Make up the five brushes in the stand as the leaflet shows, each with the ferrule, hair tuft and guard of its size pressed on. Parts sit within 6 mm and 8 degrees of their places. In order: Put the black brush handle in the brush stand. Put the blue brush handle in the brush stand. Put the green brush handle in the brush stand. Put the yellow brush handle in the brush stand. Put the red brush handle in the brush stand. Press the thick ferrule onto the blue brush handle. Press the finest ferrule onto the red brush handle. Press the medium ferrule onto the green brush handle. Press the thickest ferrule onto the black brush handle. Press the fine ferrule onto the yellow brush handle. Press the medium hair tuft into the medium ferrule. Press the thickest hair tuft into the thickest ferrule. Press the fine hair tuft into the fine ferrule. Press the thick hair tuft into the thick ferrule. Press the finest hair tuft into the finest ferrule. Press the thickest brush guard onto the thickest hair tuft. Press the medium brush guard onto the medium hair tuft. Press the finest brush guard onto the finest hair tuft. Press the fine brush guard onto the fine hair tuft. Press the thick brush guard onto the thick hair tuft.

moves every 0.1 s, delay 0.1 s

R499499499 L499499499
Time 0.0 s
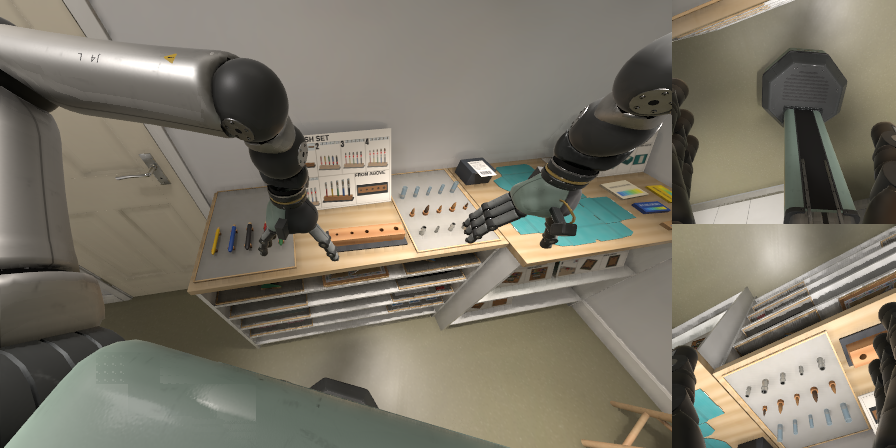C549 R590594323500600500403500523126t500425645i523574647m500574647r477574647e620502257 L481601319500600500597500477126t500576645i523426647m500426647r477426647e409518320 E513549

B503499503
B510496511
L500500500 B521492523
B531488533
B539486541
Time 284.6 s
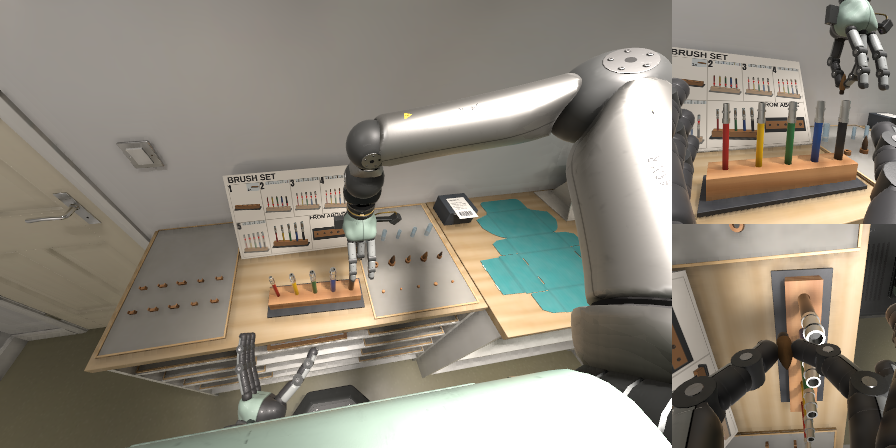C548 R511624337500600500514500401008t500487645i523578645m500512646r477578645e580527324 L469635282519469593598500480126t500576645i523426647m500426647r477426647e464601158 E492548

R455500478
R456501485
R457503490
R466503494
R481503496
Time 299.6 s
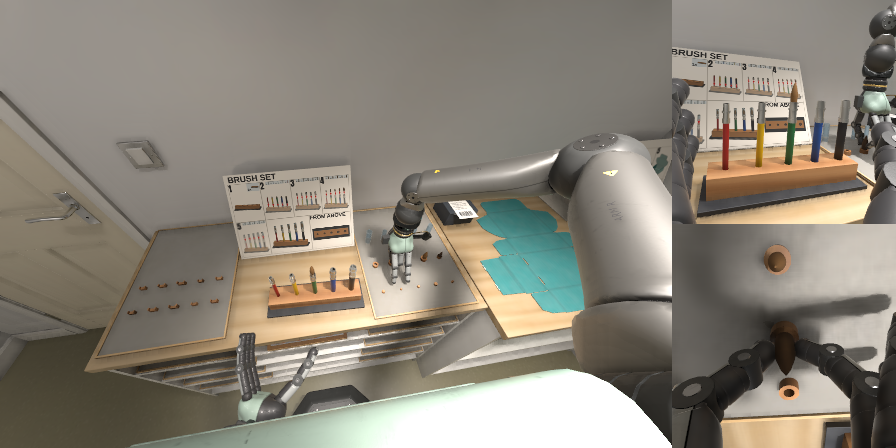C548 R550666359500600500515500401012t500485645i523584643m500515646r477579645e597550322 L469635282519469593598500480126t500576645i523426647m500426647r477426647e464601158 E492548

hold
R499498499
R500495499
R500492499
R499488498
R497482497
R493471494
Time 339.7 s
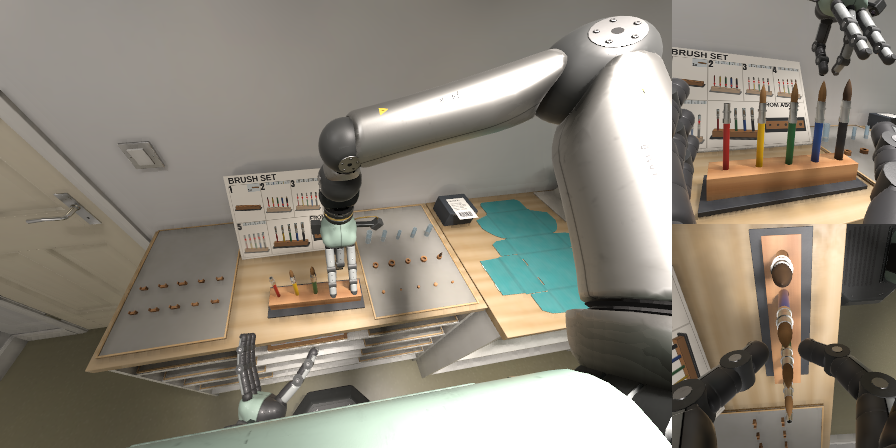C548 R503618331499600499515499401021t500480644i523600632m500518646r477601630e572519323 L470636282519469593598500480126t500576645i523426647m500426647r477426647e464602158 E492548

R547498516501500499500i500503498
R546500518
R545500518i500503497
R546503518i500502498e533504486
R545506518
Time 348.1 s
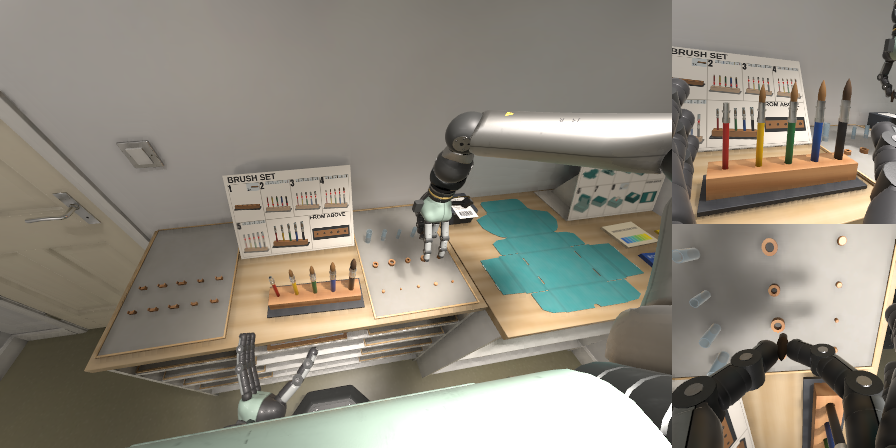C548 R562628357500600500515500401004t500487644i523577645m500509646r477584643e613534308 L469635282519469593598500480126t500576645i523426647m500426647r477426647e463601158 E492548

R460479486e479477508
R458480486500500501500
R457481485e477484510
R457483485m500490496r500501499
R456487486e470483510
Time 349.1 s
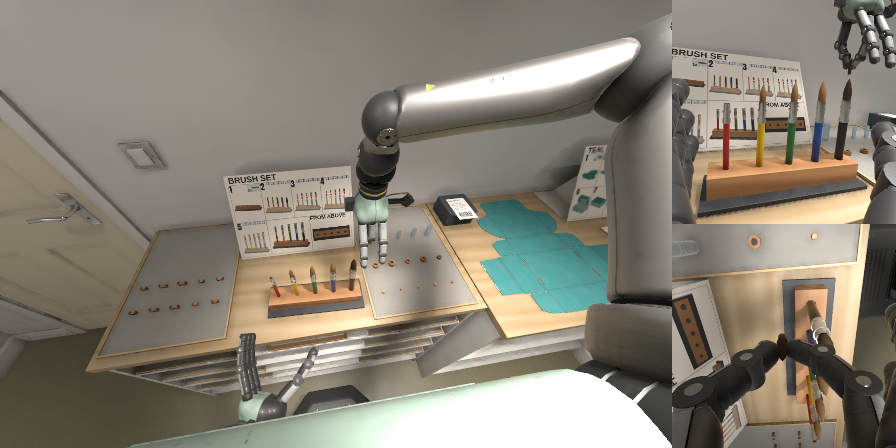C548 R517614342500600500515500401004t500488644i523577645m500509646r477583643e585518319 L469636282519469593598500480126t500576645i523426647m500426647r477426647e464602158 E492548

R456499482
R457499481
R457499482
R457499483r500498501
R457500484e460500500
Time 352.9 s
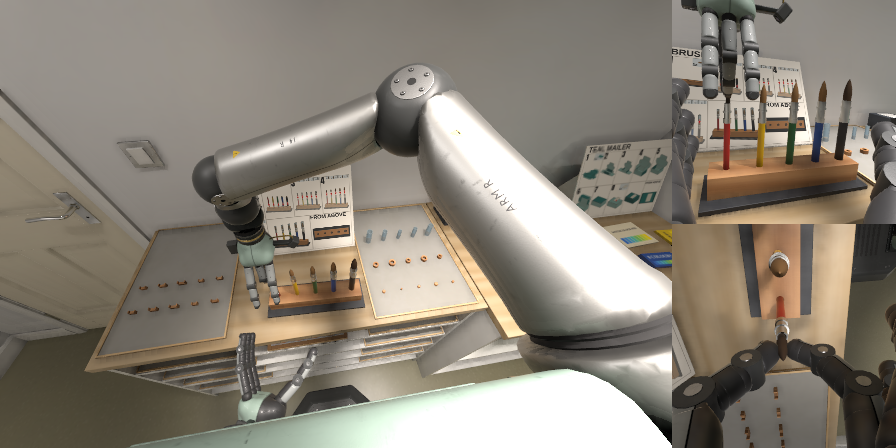C548 R457630324502600496515496401003t500488644i523577645m500509646r477580644e523529320 L470635282519469593598500480126t500576645i523426647m500426647r477426647e464601158 E492548

R501502499
R501502499
R501503498
R501503498
hold
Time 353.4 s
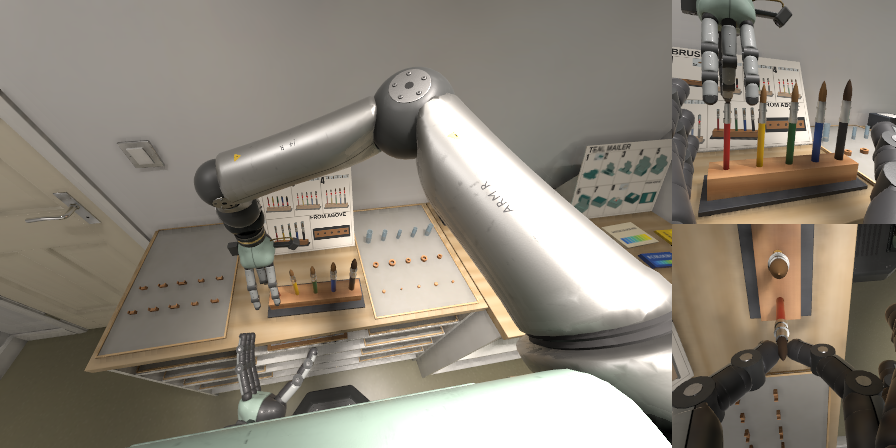C548 R457632324502600497515496401003t500488644i523577645m500509646r477580644e523530320 L470635282519469593598500480126t500576645i523426647m500426647r477426647e464601158 E492548

R501501499
R501502500
R501502500
R501502499
R501503499
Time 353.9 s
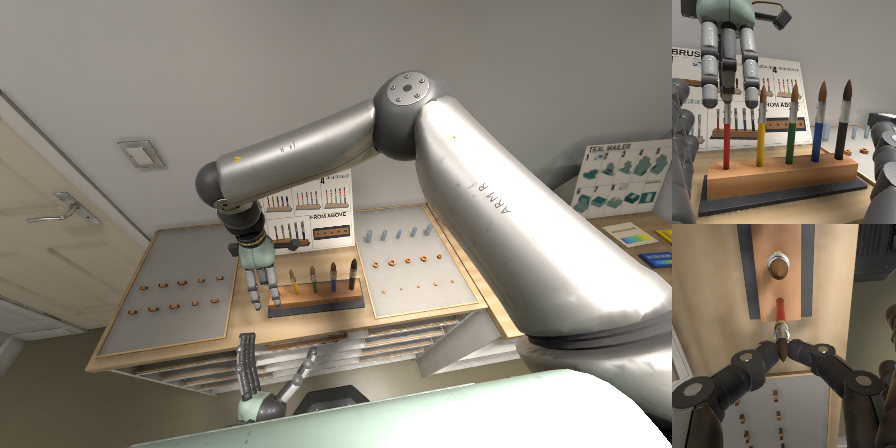C548 R457633324502600497515496401003t500488643i523577645m500509646r477580644e523531321 L470635282519469593598500480126t500576645i523426647m500426647r477426647e464601158 E492548

hold
R501499499
hold
hold
Rt500505499m500489495r500499500
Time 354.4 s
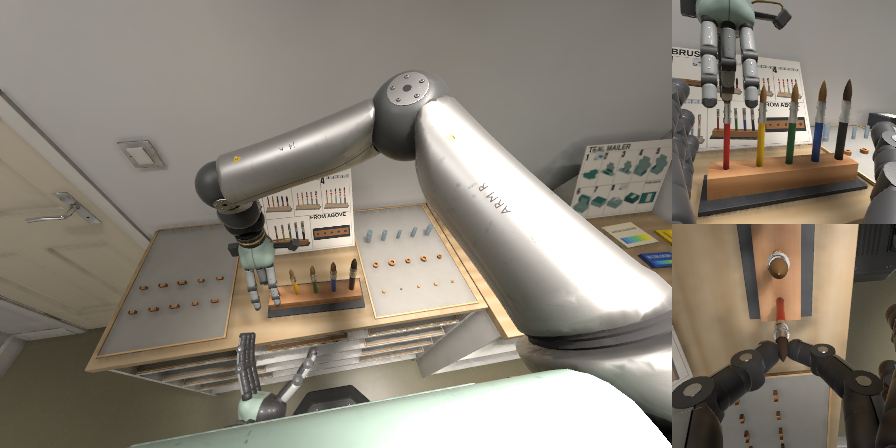C548 R456633324502600497515496401003t500488643i523577645m500509646r477580644e523531320 L469635282519469593598500480126t500576645i523426647m500426647r477426647e464601158 E492548

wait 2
Rt500504499m500491497r500499500
R501499499t500502499m500497499
Rt500500499m500501500r500501500
Rt500499500r500501500
Rt500499500
Rt500498500m500500499
Rt500497500m500502500
Rt500492500i500507496m500509500r500506497
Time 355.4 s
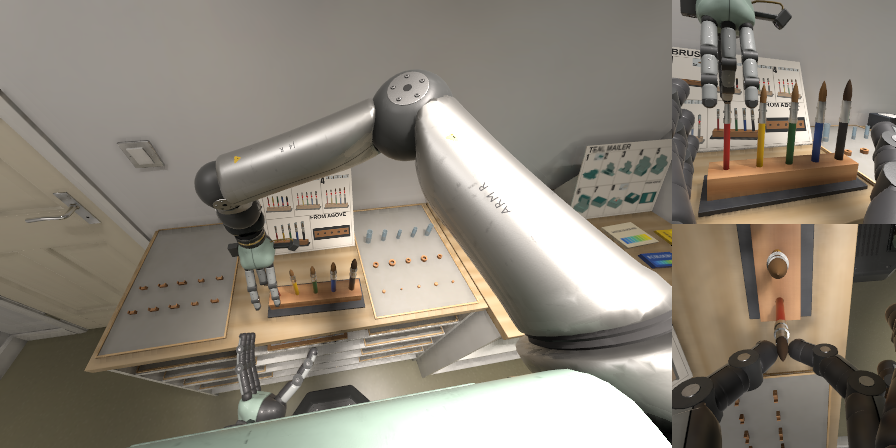C548 R456632324502600497515496401007t500486644i523577645m500511646r477580645e523531320 L470635282519469593598500480126t500576645i523426647m500426647r477426647e464601158 E492548

Rt500491500i500514492m500510500r500514492
Rt500494501i500514492m500507500r500514492
Ri500513491r500512492
Ri500511492r500509493
Ri500509493r500505496
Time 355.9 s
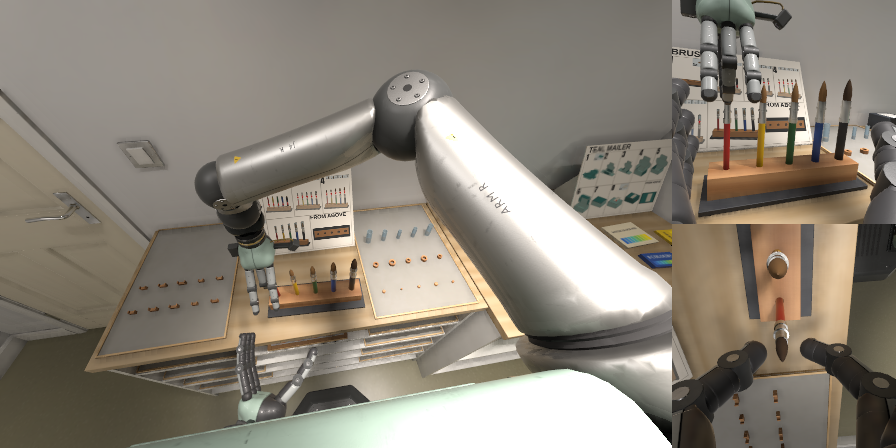C548 R457633324502600497515496401024t500478645i523593636m500520646r477596635e523531320 L470635282519469593598500480126t500576645i523426647m500426647r477426647e464601158 E492548

Ri500507495
Rr500504497
Rt500497500m500504500r500504496
R501497499t500493500m500508500
R501494499r500504496
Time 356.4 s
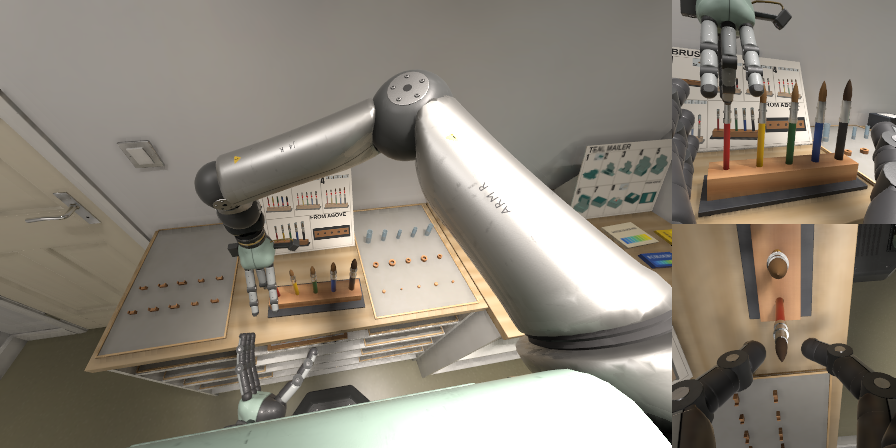C548 R457632324502600497515496401027t500477645i523602629m500522646r477599632e523531320 L470635282519469593598500480126t500576645i523426647m500426647r477426647e464601158 E492548

R501490499r500504496
R501486499r500504496
R502481500
R510475502501500500500i500500499
R526469506502500501500
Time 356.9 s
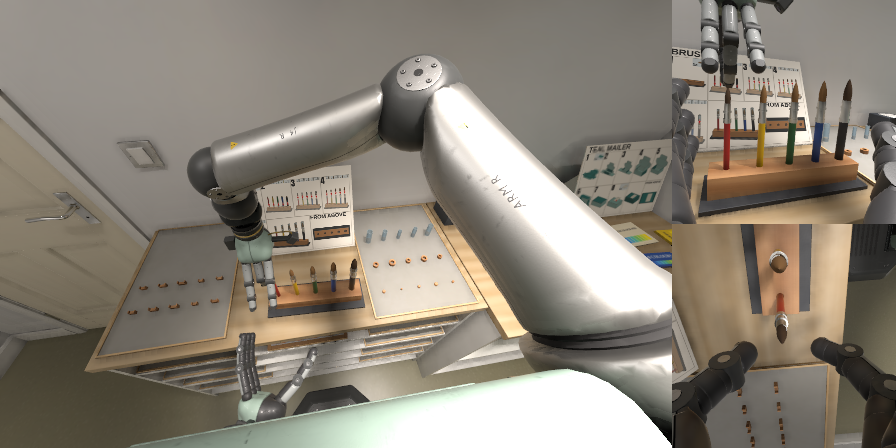C548 R457625324502600497515497401039t500471645i523602630m500528646r477599633e524527320 L470635282519469593598499480126t500576645i523426647m500426647r477426647e464601158 E492548

R538471511503500502500i500501499r500504496
R544482513502500502500
R545494514
R546498517e542494504
R547500518r500504496
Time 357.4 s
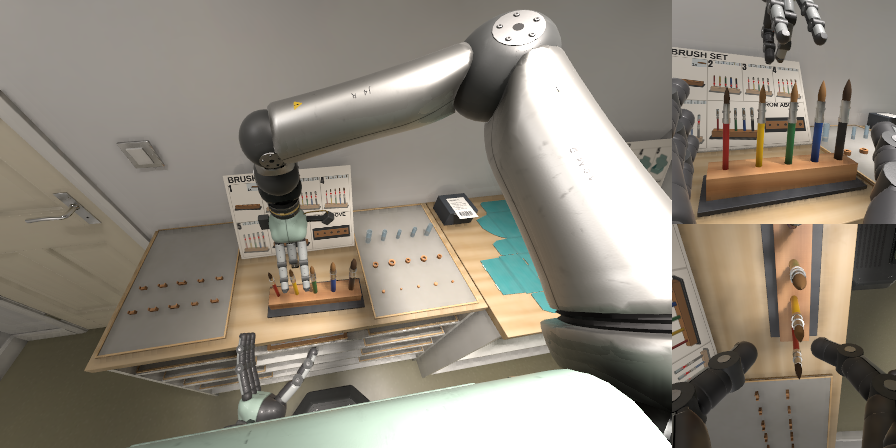C548 R478616332499600500515500401039t500471645i523603629m500528646r477598633e545519323 L469635282519469593598500480126t500576645i523426647m500426647r477426647e464601158 E492548

R548500518
R550501519
R549501520
R546500522r500504496
R542499523e529498494
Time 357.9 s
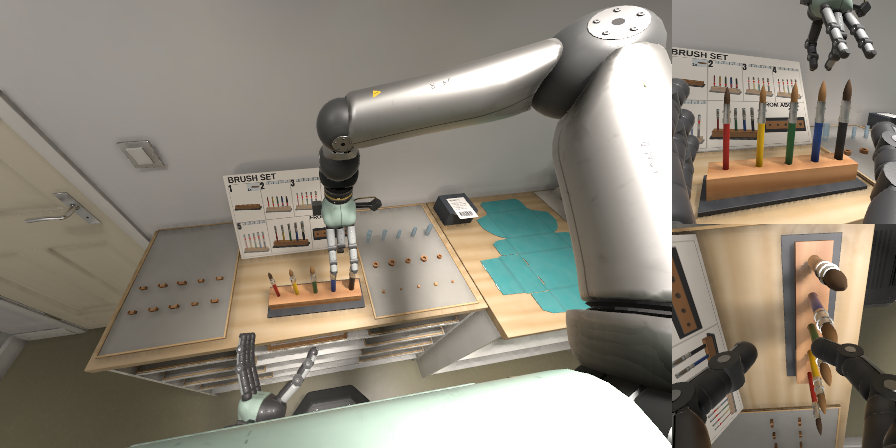C548 R504616343499600500515500401039t500471645i523603629m500528646r477598633e569518323 L469635282519469593598500480126t500576645i523426647m500426647r477426647e464601158 E492548

R536499522
R531500522r500507494
R526504524
R523511529r500504496
R520520533r500501499
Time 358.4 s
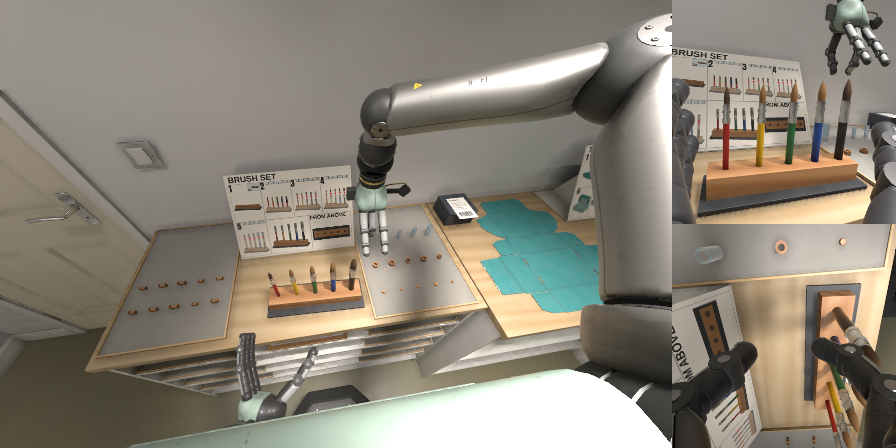C548 R522618356500600500515500401039t500471645i523603629m500528646r477603629e581519321 L469636282519469593598500480126t500576645i523426647m500426647r477426647e464601158 E492548

R518529536
R514535536r500503497
R510538534r500503497
R506539530e484533512
R504542526
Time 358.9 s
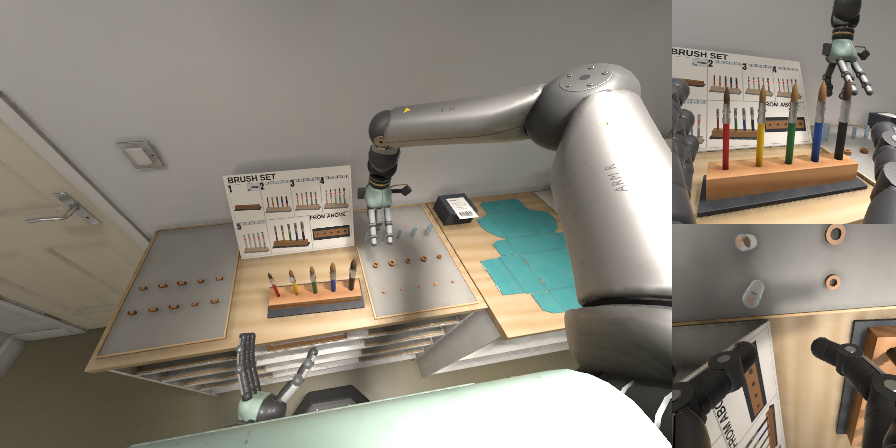C548 R530635376500600499515499401039t500471645i523603629m500528646r477601631e577530326 L469635282519469593598500480126t500576645i523426647m500426647r477426647e464601158 E492548

R504541519
R502536511e492532506
R500530504
R500522500
R500514499
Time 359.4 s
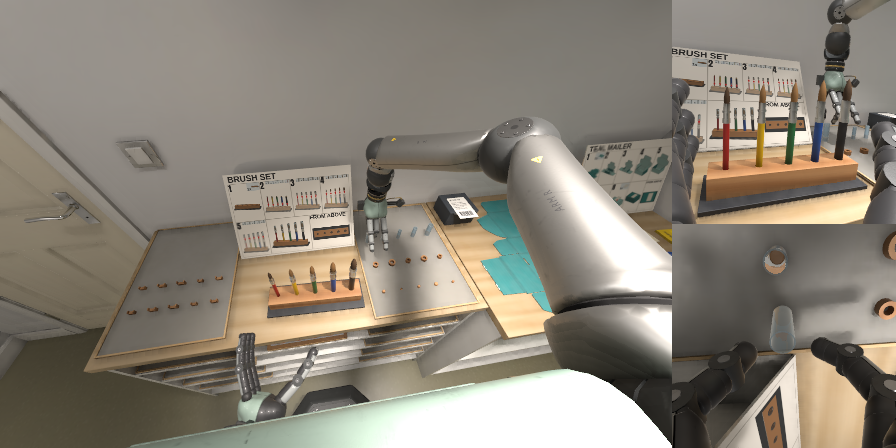C548 R531655383500600499515499401039t500471645i523603629m500528646r477601631e571547330 L469635281519469593598500480126t500576645i523426647m500426647r477426647e464601157 E492548

R500509499
R499505499
R499502499
hold
hold
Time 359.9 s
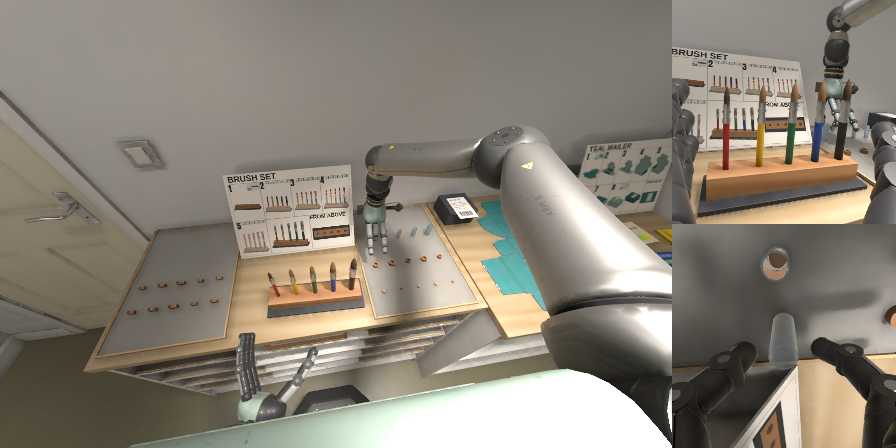C548 R532659384500600500515500401039t500471645i523603629m500528646r477601631e570551330 L469635281519469593598500480126t500576645i523426647m500426647r477426647e464601158 E492548

hold
hold
hold
R499498499
hold
R499499499
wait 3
R499500499
hold
R500500499
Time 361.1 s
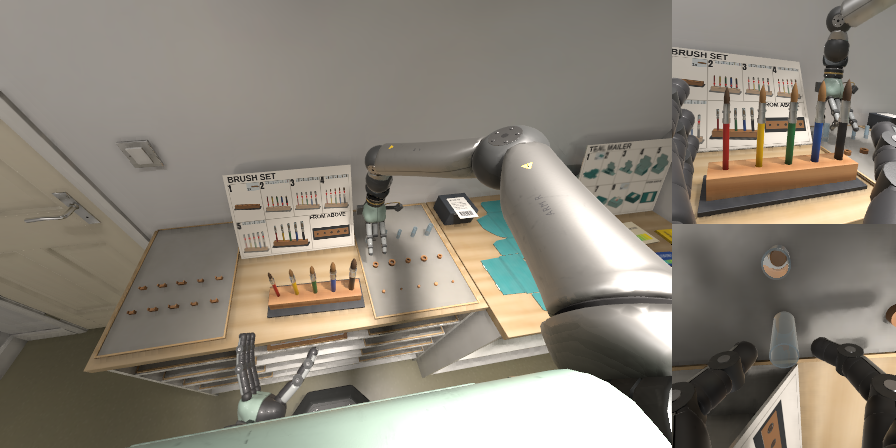C548 R531659384500600500515500401039t500471645i523603629m500528646r477601631e570551330 L469635281519469593598500480126t500576645i523426647m500426647r477426647e464601158 E492548

R500500499
hold
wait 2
Rt500503500m500497500r500502498
Rt500505500m500496500
Rm500496500
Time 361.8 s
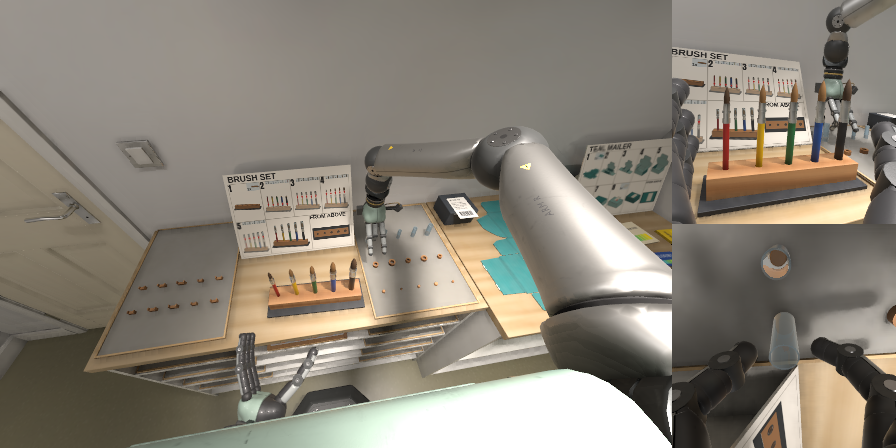C548 R531659384500600500515500401039t500471645i523603629m500527646r477601631e569551330 L469635281519469593598500480126t500576645i523426647m500426647r477426647e464601158 E492548

Rt500505500m500496500
Rt500505500m500496500
Rt500505500m500496500
Rt500505500m500496500
Rt500505500m500496500
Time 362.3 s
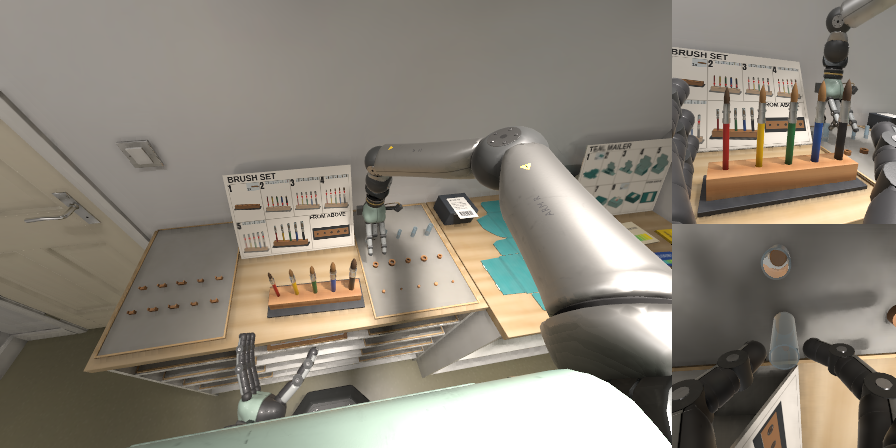C548 R531659384500600500515500401025t500478645i523603629m500521646r477600631e569551330 L469635281519469593598500480126t500576645i523426647m500426647r477426647e464601158 E492548

Rt500505500m500496500
Rt500501500m500499500
Rt500503499i500498502m500494498r500501499
Rt500506497i500494505m500489496r500498501
Rt500507497m500489496r500495504
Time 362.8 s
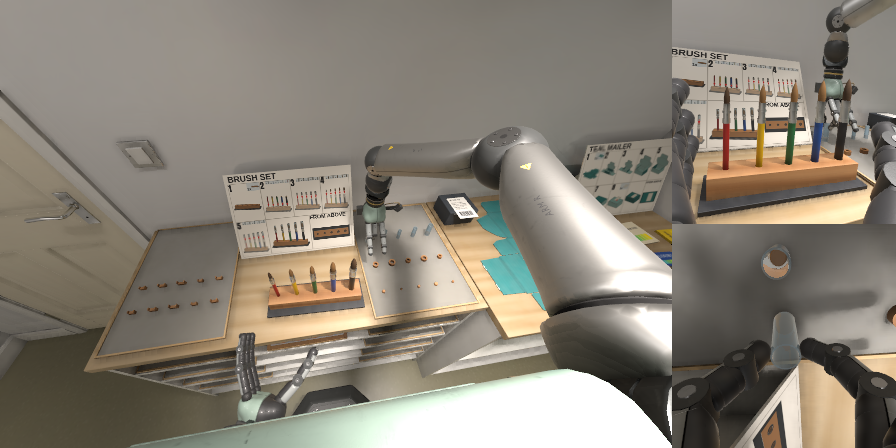C548 R531659384500600500515500401020t500482645i523603629m500519647r477600632e569551330 L469635281519469593598500480126t500576645i523426647m500426647r477426647e464601158 E492548

Rt500508497i500494505m500488496r500494505
Rt500507498i500494505r500495503
Ri500494505r500497502
Ri500493505r500498502
Ri500494504r500494503
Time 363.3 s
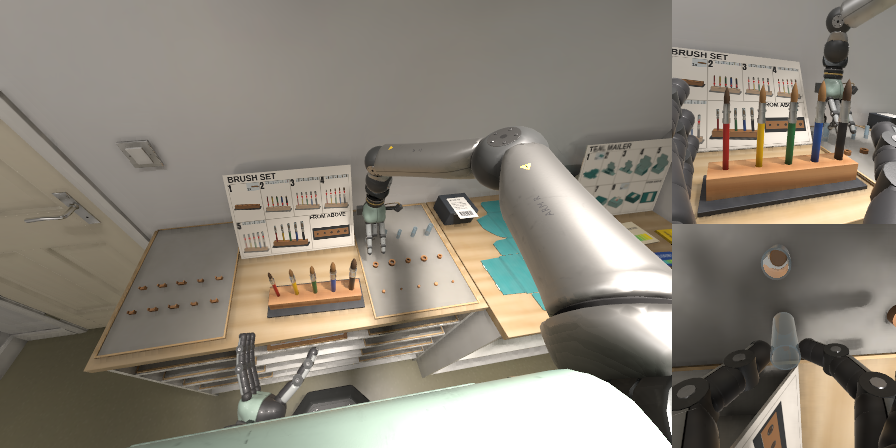C548 R531659384500600500515500401018t500482645i523594636m500518646r477590639e569551330 L469635281519469593598500480126t500576645i523426647m500426647r477426647e464601158 E492548

Rr500496502
Ri500496502r500499500
hold
Ri500496502
Ri500495502
hold
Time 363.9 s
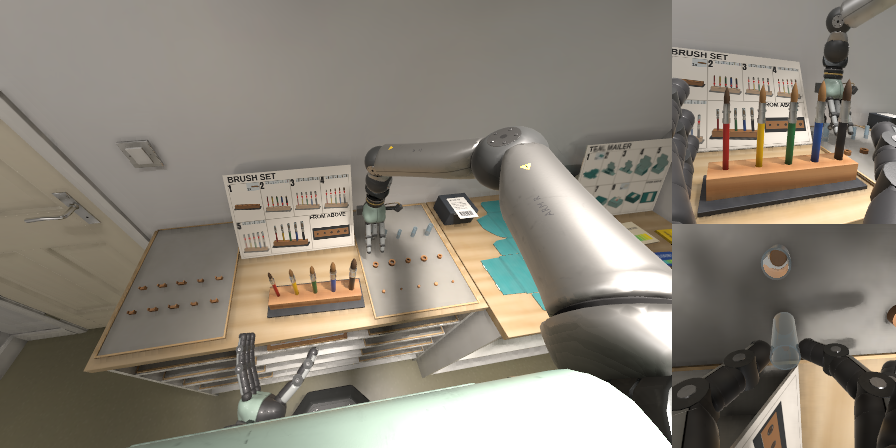C548 R531659384500600500515500401018t500482645i523585642m500518646r477583644e569551330 L469635281519469593598500480126t500576645i523426647m500426647r477426647e464601158 E492548

Ri500495502
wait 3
R500498498
R500496498
R500492499
R500488498
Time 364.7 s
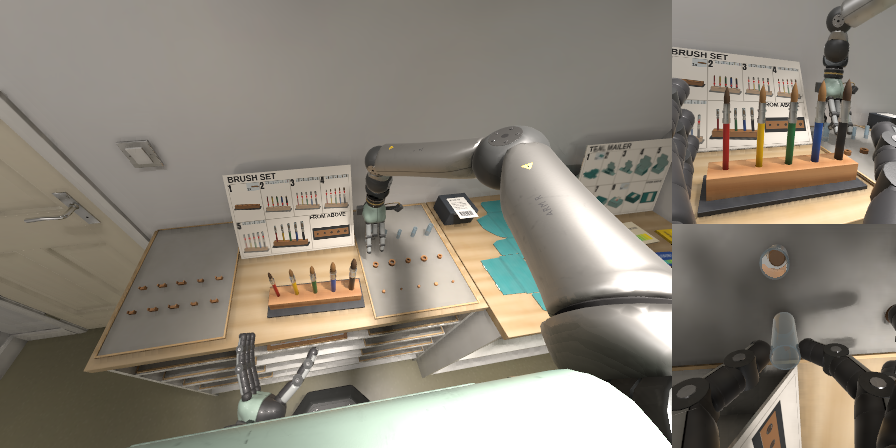C548 R531659383500600500515500401018t500482645i523579644m500518646r477583644e570551330 L469635281519469593598500480126t500576645i523426647m500426647r477426647e464601158 E492548

R500484497
R499476495
R497467492
R495460488
R494454485
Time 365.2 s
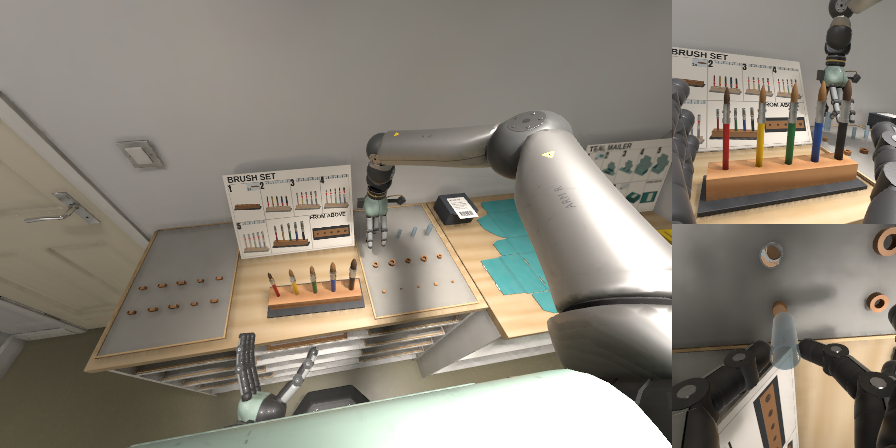C548 R531648382500600500515500401018t500482645i523579644m500518646r477583644e573544329 L469635281519469593598500480126t500576645i523426647m500426647r477426647e464601158 E492548

R493453483
R493456482
R492459480
R492460477e504470490
R491461473e503466488
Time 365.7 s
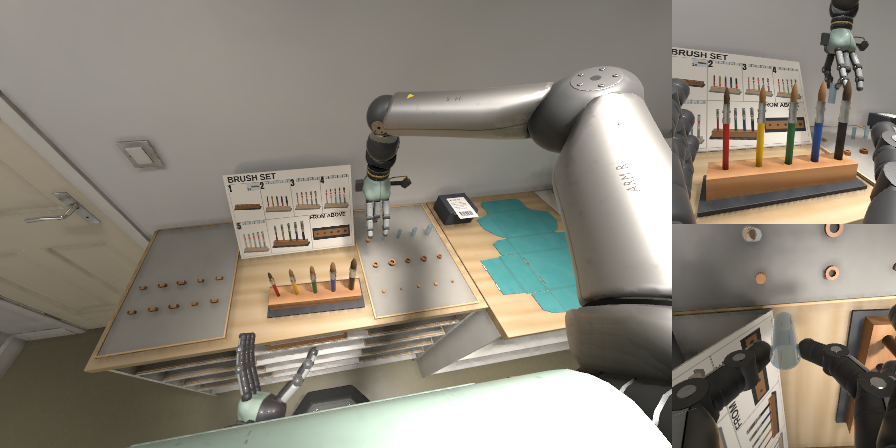C548 R527624373500600500515500401018t500482645i523579644m500518646r477583644e579530325 L469635281519469593598500480126t500576645i523426647m500426647r477426647e464601158 E492548

R490463469e502467486
R489469467e501470486
R488476466
R488486466
R487495465
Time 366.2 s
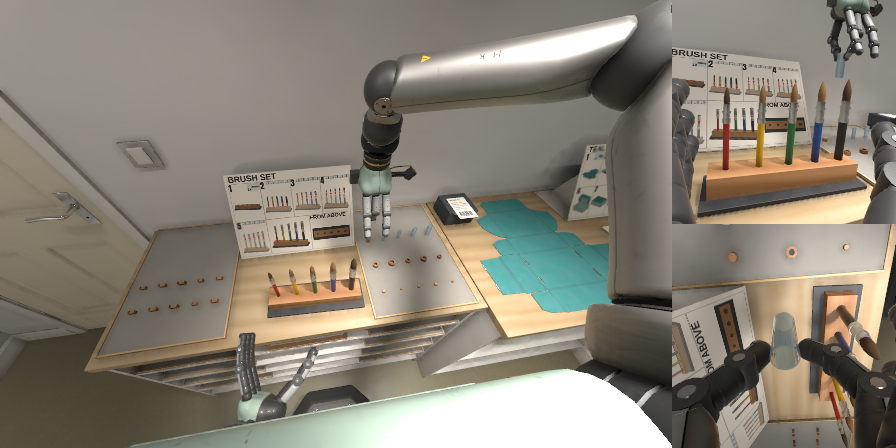C548 R522607357500600501515501401018t500482645i523579644m500518646r477583644e582514318 L469635282519469593598500480126t500576645i523426647m500426647r477426647e464601158 E492548

R486500464
R486502463
R487502463
R488501467e494496500
R491500476
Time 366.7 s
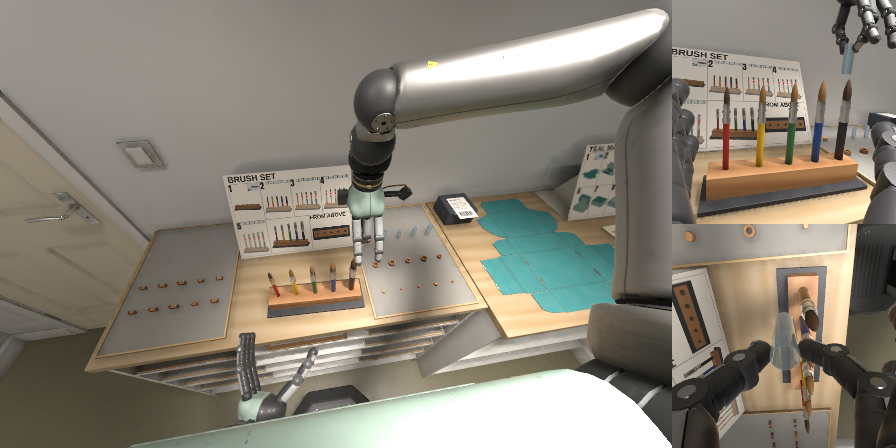C548 R515606338500600500515500401018t500482645i523579644m500518646r477583644e582513317 L469635282519469593598500480126t500576645i523426647m500426647r477426647e464601158 E492548

R495500485
R498501493
R499500498
hold
hold
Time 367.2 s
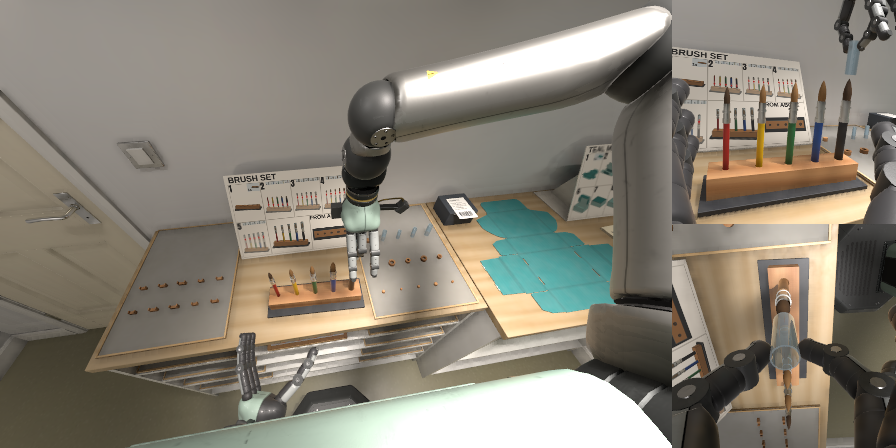C548 R512607331500600500515500401018t500482645i523579644m500518646r477583644e581512317 L469636282519469593598500480126t500576645i523426647m500426647r477426647e464601158 E492548

R500499498500500499500
R500500499
R499501501499500500500
R499502500
R500503499
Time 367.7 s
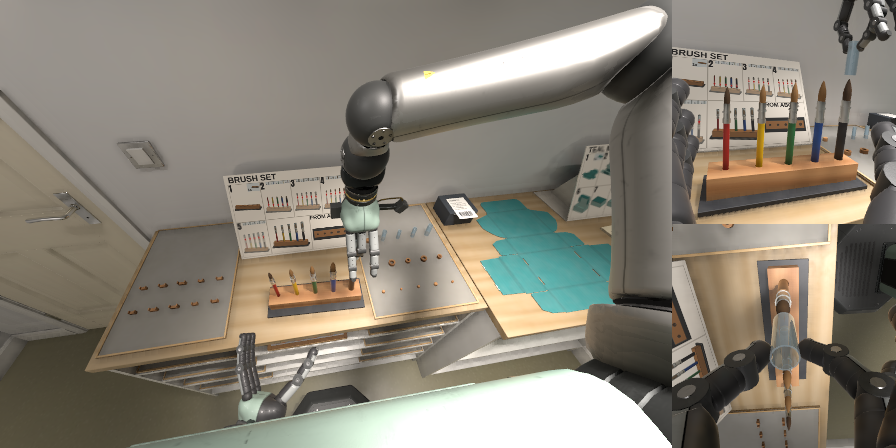C548 R512607331501600499515499401018t500482645i523579644m500518646r477583644e580512318 L469636282519469593598500480126t500576645i523426647m500426647r477426647e464601158 E492548

R500504499
R500504499
R500504499
R500504498
R500505498
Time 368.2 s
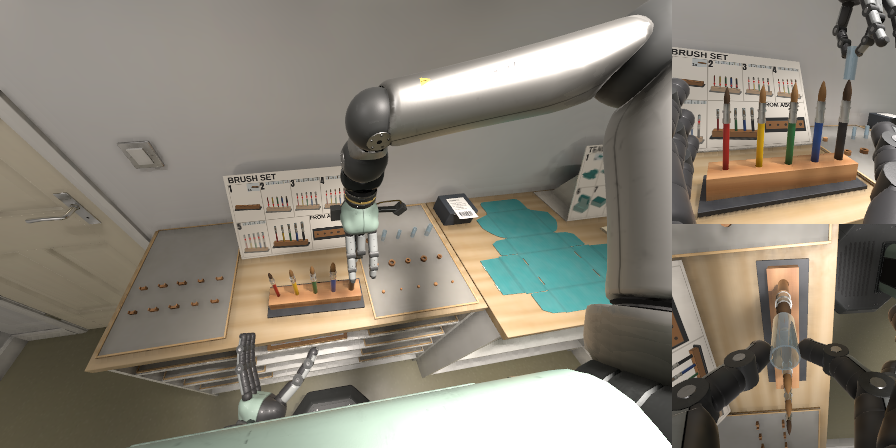C548 R512610331500600499515499401018t500482645i523579644m500518646r477583644e580514319 L469636282519469593598500480126t500576645i523426647m500426647r477426647e464601158 E492548

R500505499
R499505499
R499504499
R500504499
R500504499
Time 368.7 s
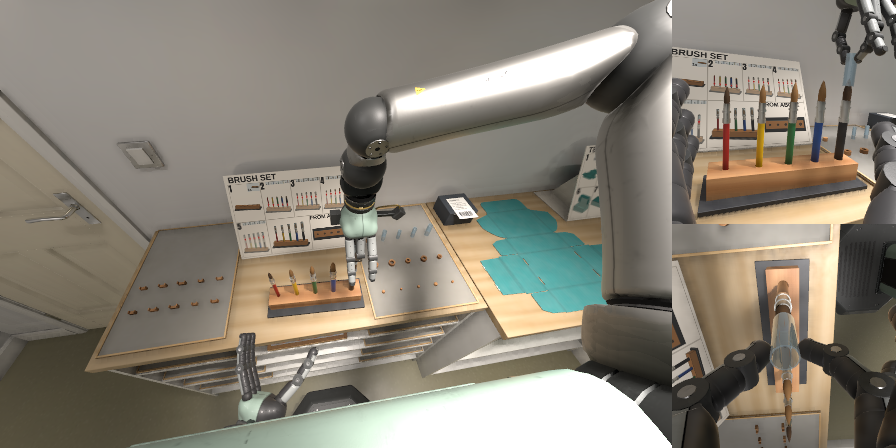C548 R512613331501600499515499401018t500482645i523579644m500518646r477583644e580516320 L469636282519469593598500480126t500576645i523426647m500426647r477426647e464601158 E492548

R500504499
R500504499
R500504499
R500505499
R501505499
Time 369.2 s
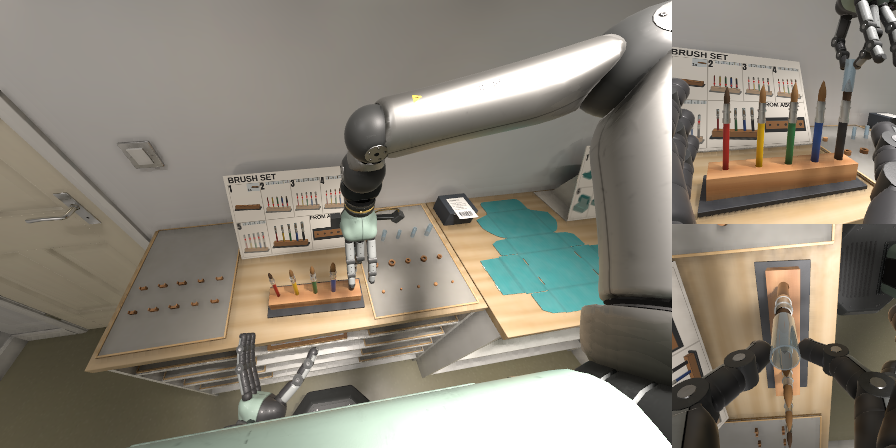C548 R512615331500600499515499401018t500482645i523579644m500518646r477583644e579517320 L469636282519469593598500480126t500576645i523426647m500426647r477426647e464601158 E492548

R501505499
R500504499
R500504499
R500505499
R500505499
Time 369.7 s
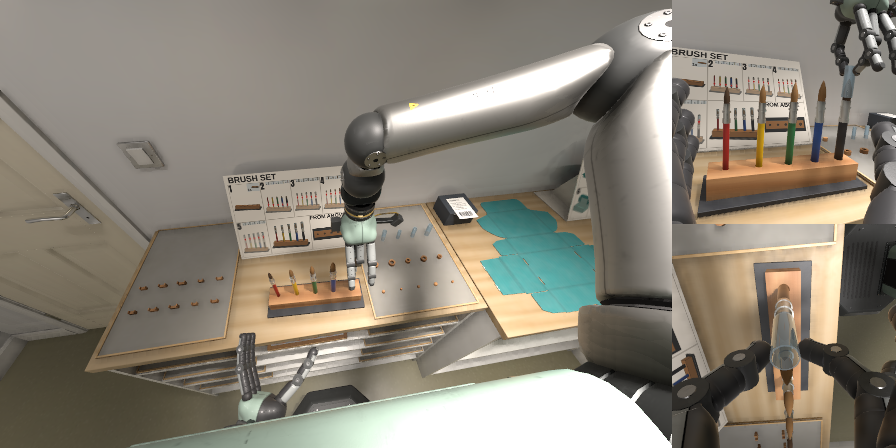C548 R512618331500600499515499401018t500482645i523579644m500518646r477583644e579519321 L469636282519469593598500480126t500576645i523426647m500426647r477426647e464601158 E492548

R500504499
R499504499
R499504499
R499504499
R500503499
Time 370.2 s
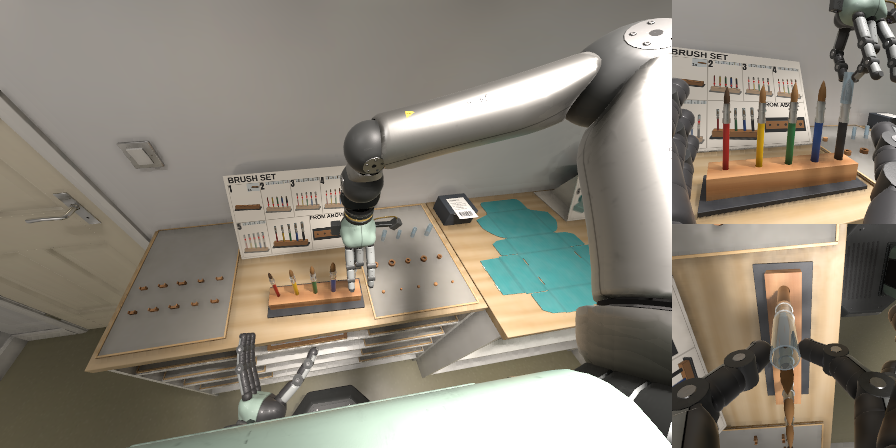C548 R512621331501600499515499401018t500482645i523579644m500518646r477583644e579521322 L469636282519469593598500480126t500576645i523426647m500426647r477426647e464601158 E492548

hold
R500501498
R500501498
R500502498
R500502499
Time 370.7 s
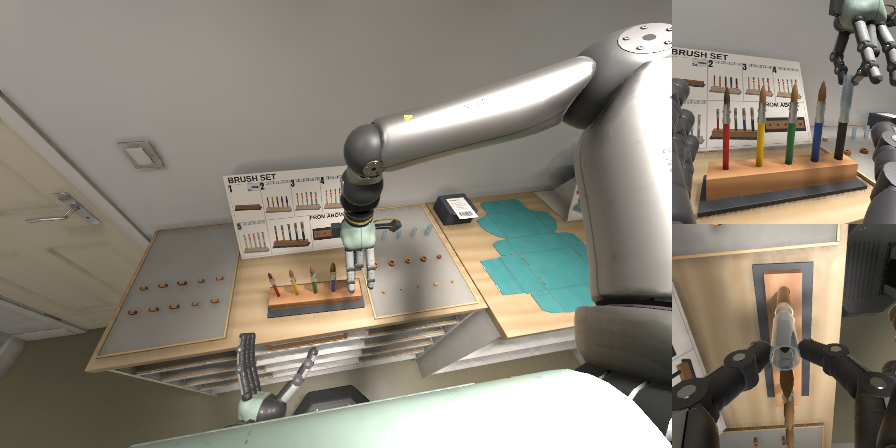C548 R512623331500600499515499401018t500482645i523579644m500518646r477583644e579521322 L469636282519469593598500480126t500576645i523426647m500426647r477426647e464601158 E492548

R500502499
R500503499
R500503499
R500499499
hold
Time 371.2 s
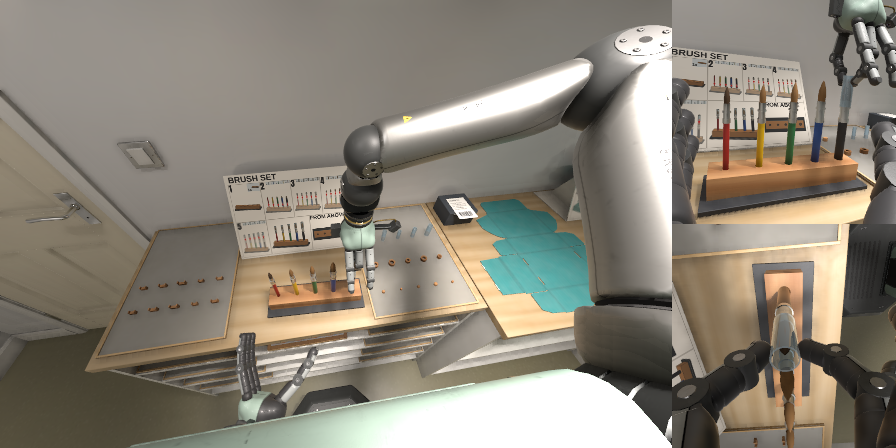C548 R512623331500600499515499401017t500482645i523579644m500517646r477583644e579522323 L469636282519469593598500480126t500576645i523426647m500426647r477426647e464602158 E492548

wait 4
Ri500499501m500490497
R500499499
R500498499
R500497499
hold
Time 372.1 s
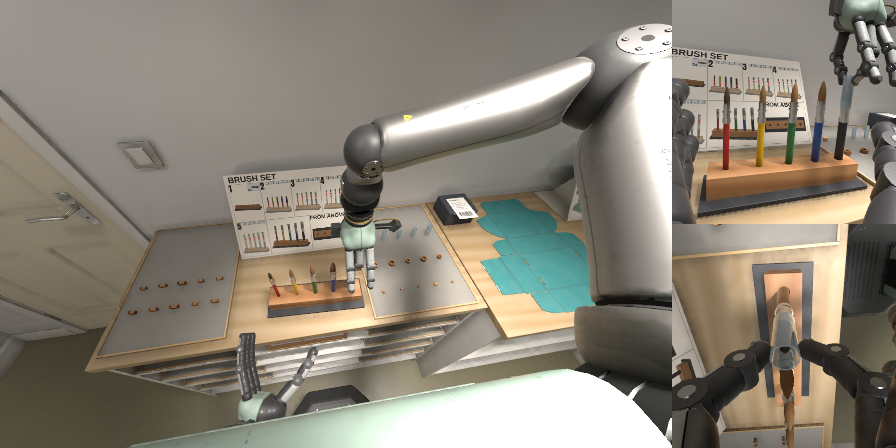C548 R512623331500600499515499401018t500482645i523578645m500518646r477583644e579522323 L469636282519469593598500480126t500576645i523426647m500426647r477426647e464601158 E492548

R499497499
hold
hold
hold
R500500499
R500501499
